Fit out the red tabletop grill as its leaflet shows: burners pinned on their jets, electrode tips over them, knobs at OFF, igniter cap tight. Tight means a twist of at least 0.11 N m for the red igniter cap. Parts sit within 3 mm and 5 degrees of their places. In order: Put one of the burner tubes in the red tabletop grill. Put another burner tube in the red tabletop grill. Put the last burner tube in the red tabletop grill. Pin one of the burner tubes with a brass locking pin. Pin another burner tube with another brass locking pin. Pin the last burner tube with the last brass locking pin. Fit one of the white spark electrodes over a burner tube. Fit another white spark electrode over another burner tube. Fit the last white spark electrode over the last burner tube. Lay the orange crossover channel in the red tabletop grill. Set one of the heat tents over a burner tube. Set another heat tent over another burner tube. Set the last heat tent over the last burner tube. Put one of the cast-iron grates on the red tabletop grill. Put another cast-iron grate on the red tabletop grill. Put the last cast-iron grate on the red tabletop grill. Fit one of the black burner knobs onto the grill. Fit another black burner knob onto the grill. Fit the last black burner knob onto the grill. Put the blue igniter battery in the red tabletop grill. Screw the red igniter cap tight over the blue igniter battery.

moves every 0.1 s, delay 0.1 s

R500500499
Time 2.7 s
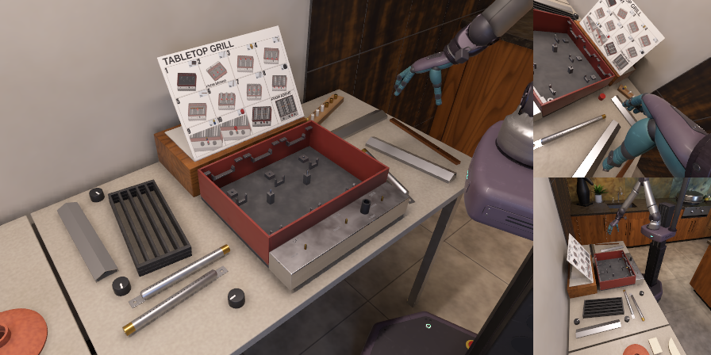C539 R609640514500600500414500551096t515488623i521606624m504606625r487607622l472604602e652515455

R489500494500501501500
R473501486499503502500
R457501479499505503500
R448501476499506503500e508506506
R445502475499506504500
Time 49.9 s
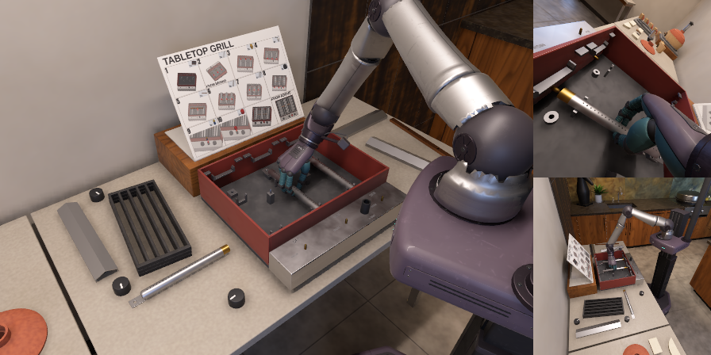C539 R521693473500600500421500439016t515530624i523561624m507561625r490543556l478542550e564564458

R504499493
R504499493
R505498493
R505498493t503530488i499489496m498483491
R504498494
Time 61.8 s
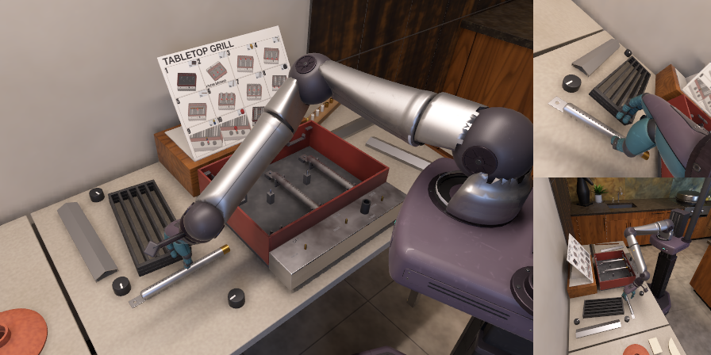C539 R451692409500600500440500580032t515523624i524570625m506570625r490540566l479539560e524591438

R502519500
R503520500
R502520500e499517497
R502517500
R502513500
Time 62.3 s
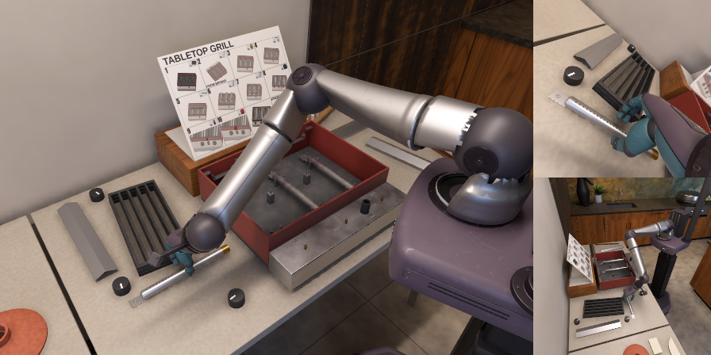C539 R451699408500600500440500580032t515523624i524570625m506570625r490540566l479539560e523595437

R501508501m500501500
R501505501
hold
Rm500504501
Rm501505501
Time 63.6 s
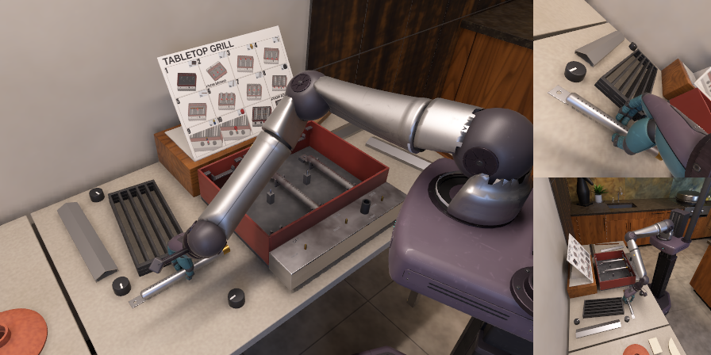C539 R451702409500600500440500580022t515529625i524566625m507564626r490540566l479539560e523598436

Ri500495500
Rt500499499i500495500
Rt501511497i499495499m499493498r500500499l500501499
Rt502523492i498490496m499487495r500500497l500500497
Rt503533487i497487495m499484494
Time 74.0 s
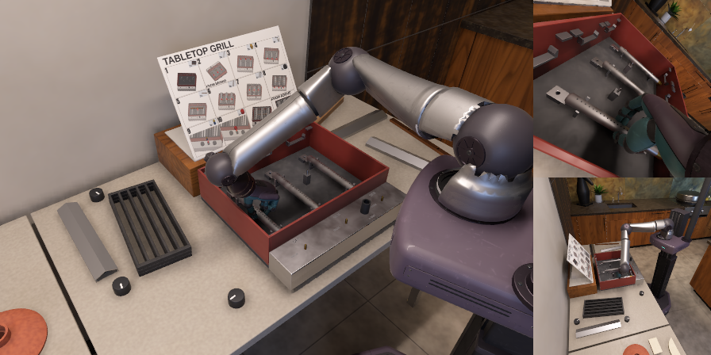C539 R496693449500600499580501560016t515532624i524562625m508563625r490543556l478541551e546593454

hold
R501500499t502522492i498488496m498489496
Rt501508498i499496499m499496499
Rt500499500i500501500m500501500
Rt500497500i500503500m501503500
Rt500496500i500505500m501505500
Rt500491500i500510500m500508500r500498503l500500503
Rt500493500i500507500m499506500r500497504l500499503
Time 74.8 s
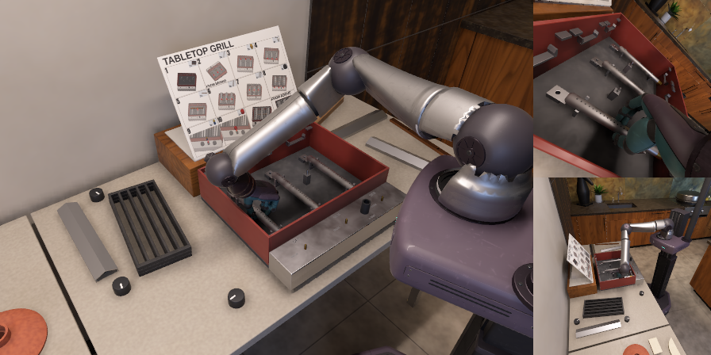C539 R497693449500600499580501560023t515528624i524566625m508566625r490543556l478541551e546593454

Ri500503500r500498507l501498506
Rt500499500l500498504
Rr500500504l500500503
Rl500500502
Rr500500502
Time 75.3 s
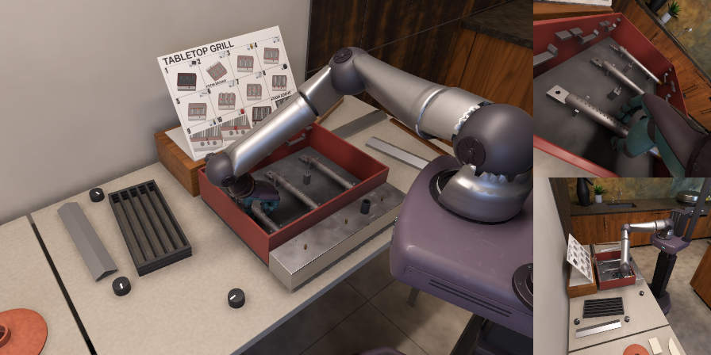C539 R496693449500600499580501560035t514522624i524571625m507572625r490540564l478540557e546593454

Rr500500502l501499502
hold
Rl500500501
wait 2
R501492499
R501485500
R501479500
R501476500e504487503
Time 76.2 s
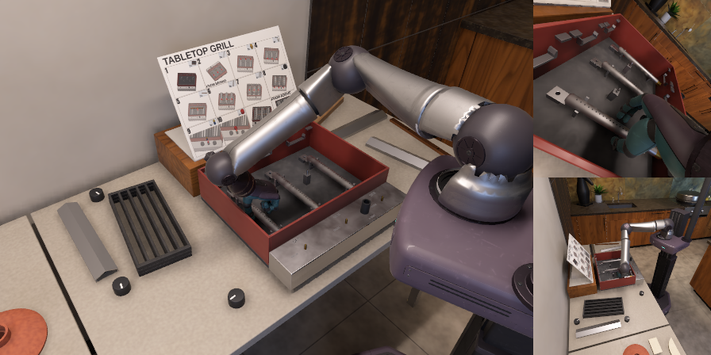C539 R496691449500600499580501560035t515522624i524571625m507572625r490540566l479539560e546591455

R501468500e506483504
R501461500e508478504
R501454499e509473504
R502454501500499500500e508472503
R503462515500496500500e514474505
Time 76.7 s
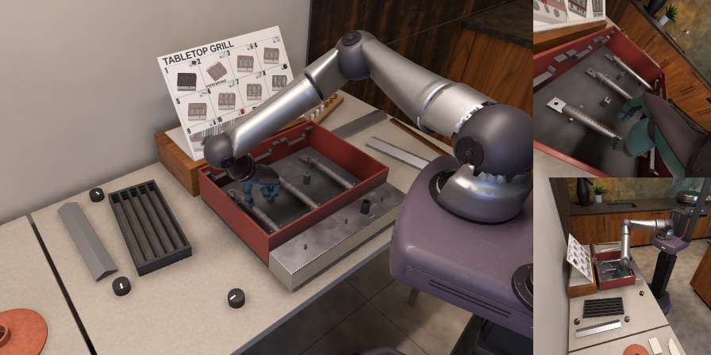C539 R497677449499600499580501560035t515522624i524571625m507572625r490540566l479539560e549582456

R505471531500491500500e518477506
R507480546501488500500e522480507
R508484551501486500500e524483507
R508487545501487500500e521486506
R506489535501490500500e517489504
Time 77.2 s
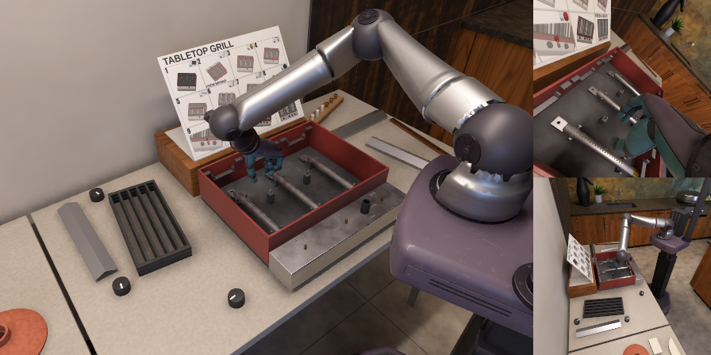C539 R498666463500600499571501570035t515522624i524571625m507572625r490540566l479539560e558574459

R504492522501493500500
R503495513
hold
R501498502500499500500
hold
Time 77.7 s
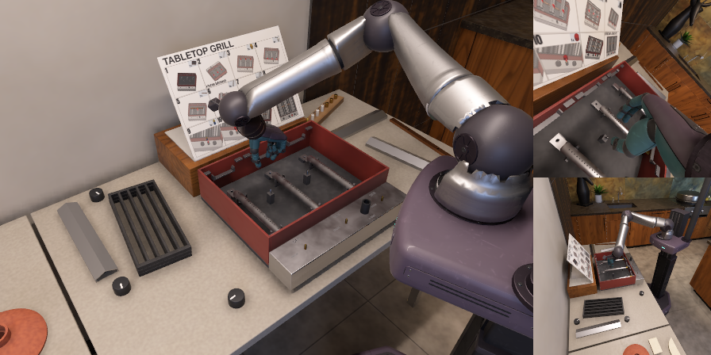C539 R500664471500600500565500576035t515522624i524571625m507572625r490540566l479539560e561571459

hold
hold
R509499499500494500500
R517498500500488500500t501501500m500499500
R524497501500483500500
R527496501500481500500e532485505
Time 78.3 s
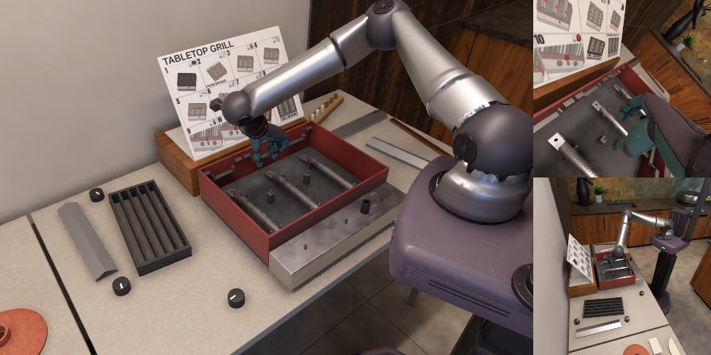C539 R502664471500600500561500579035t515522624i524571625m507572625r490540566l479539560e563570460

R528497500500481500500e534486504
R528497499500481500500t500501500m500499500e535486503
R527497499500481500500i500499500e534485501
R527497499500481500500e535484500
R527497499500480500500e535484498
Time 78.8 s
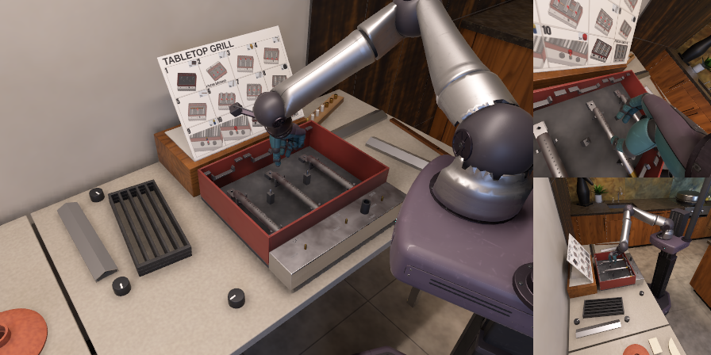C539 R512663471500600500538500592033t515523624i524571625m507570625r490540566l479539560e577564461

R527498499500481500500e536485497
R524497500500483500500
R519498500500487500500
R512498500500491500500
R507499499
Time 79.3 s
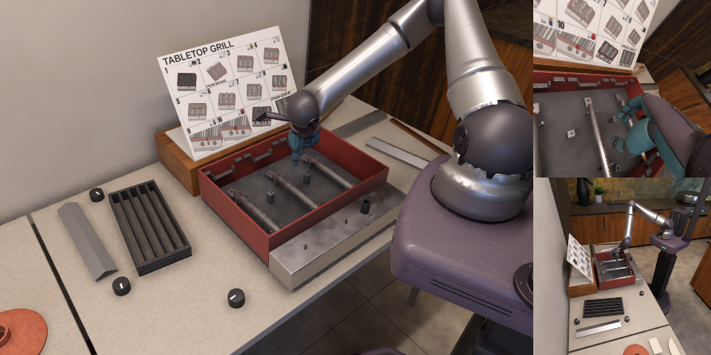C539 R522662472500600500514500599032t515523624i524570625m507570625r490540566l479539560e590558460

hold
hold
hold
B500499500
B501494500
B503483500
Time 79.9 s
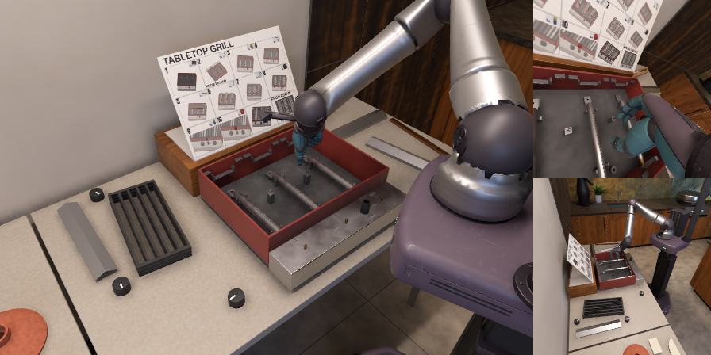C539 R524662472500600500510500599032t515523624i524570625m507570625r490540566l479539560e592557459

B505471500
B506459500
B508449500
B509442501
B510437501
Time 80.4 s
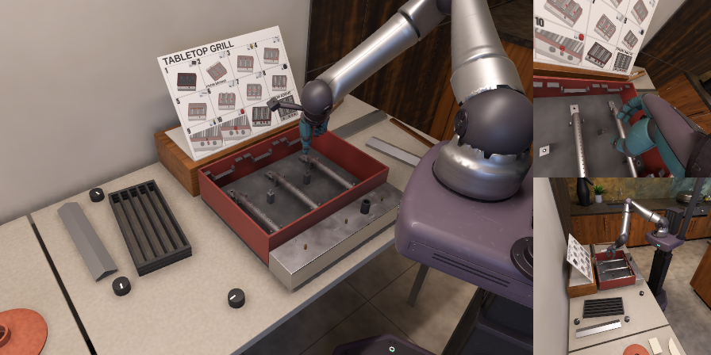C539 R531661490500600500510500599032t515523624i524570625m507570625r490540566l479539560e601557481

B511434500
B511433500
B510435500
B509440501
B509447500
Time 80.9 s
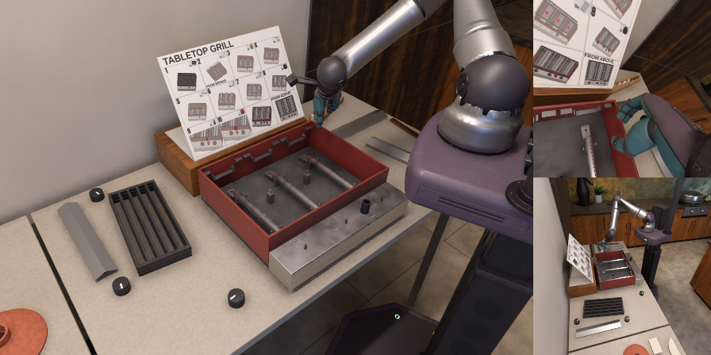C539 R544662522500600500510500600032t515523624i524570625m507570625r490540566l479539560e613557512

R500499498 B508455500
B506465500
B503477500
B501489500
hold
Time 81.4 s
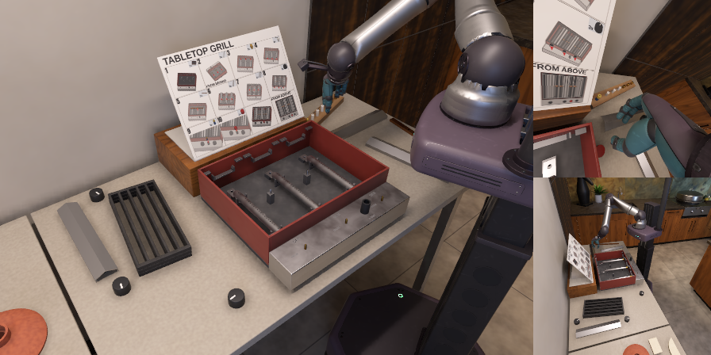C539 R550662540500600499510501600032t515523624i524570625m507570625r490540566l479539560e619557527

hold
hold
hold
hold
hold
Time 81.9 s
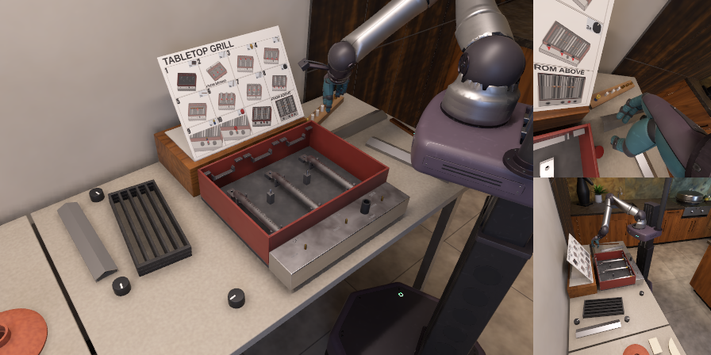C539 R551662540500600500510500600032t515523624i524570625m507570625r490540566l479539560e619557528

hold
R505503516500494500500
R510506533500489500500t500501500i500501500m500499500
R515509547500484500500i500499500m499500500
R518509552500483500500i500501500m500499500e532502496
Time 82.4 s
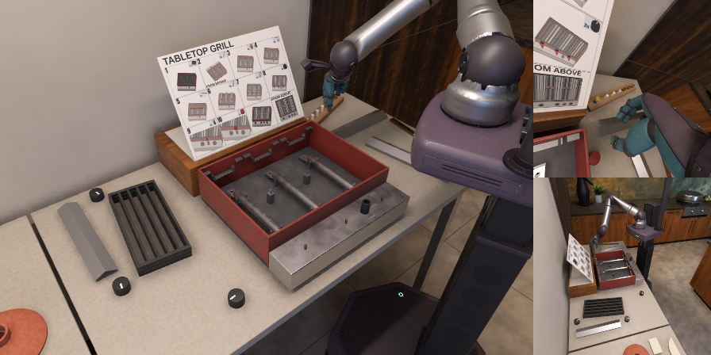C539 R552663546501600500503500600032t515523624i524571625m507570625r490540566l479539560e622556527

R519510553501482500500i500499500
R519511553501482501500t500501500i500501500
R519511554501481501500i500499500
R517510554501482501500
R516512553501483500500
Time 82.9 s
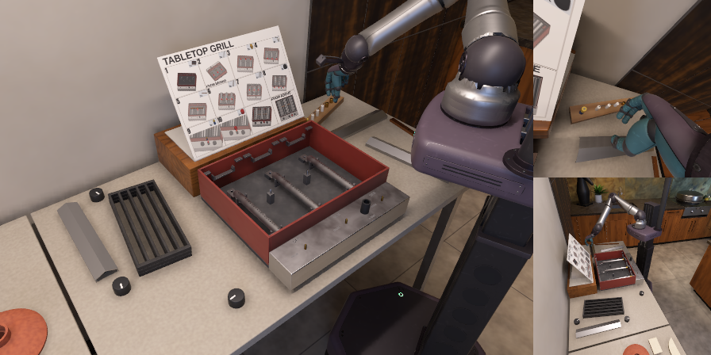C539 R560668570501600500476500597030t515525625i524570625m507569625r490540566l479539560e634558526

R513515552500486500500
R512518551500487500500
R511518550500488501500
R511517548501488501500e485514508
R510515546501489501500e485517508
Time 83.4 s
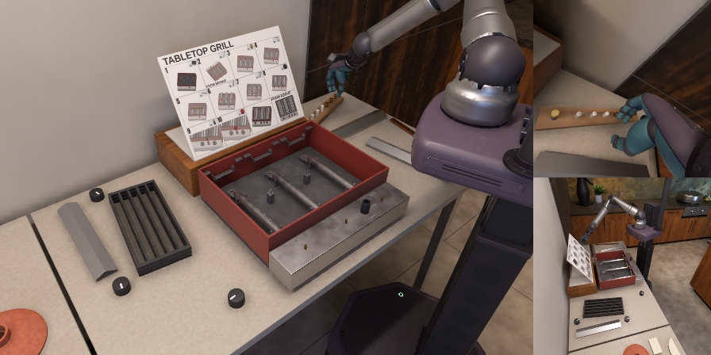C539 R565676590501600499458501591030t515525625i524570625m507569625r490540566l479539560e630562528

R510513545502489500500e500531508
R510512544502489500500e517550506
R511512545501489500500
R512514547501488500500
R511515544500489501500
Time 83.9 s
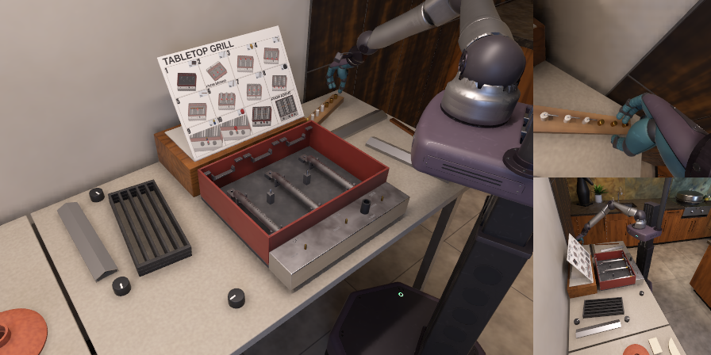C539 R569681609501600500445501583030t515525625i524570625m507569625r490540566l479539560e634582530

R509514536500490501500
R507511525501493500500
R505506515501495500500
R503503508
hold
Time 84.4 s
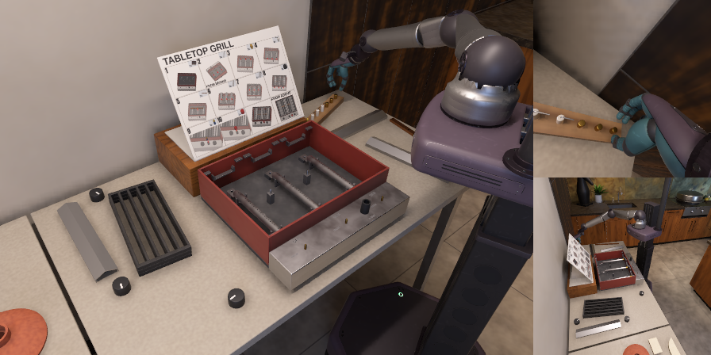C539 R571685620500600500437500578030t515525625i524570625m507569625r490540566l479539560e633598530

hold
hold
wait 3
R499497498
hold
hold
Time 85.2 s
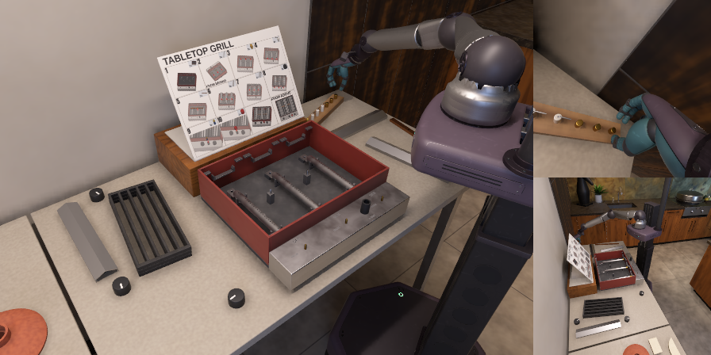C539 R571686620500600500436500577030t515525625i524570625m507569625r490540566l479539560e632599530

hold
hold
R501505502500497500500i500499500
R502512504500495500500i500501500
R502518506500493501500i500499500m500499500
R502519506500492501500
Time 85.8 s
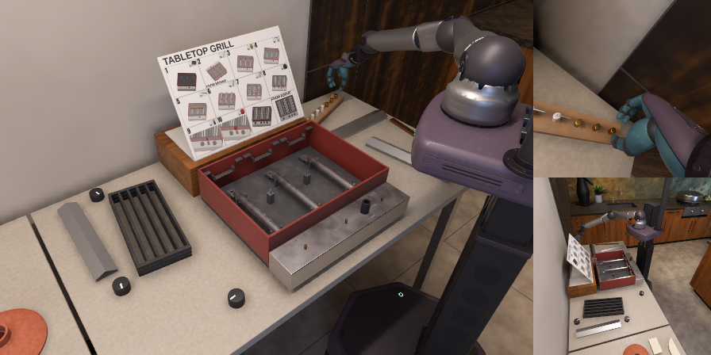C539 R572687621500600500434500575030t515525625i524570625m507569625r490540566l479539560e631601530

R502517504
R502514501500497500500
R501512499
R500510499
R500509499
